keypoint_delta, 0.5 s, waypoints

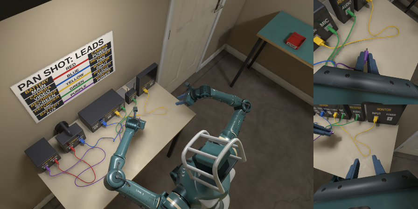R 261 1156 799, -59 79 18, 28 0 96, 38. L 12 1236 682, 17 78 60, 96 0 -27, 11. Base. Camera 1316, 9 83 55, 99 -10 0

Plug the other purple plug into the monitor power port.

R500500500 L514486516381502506405502471
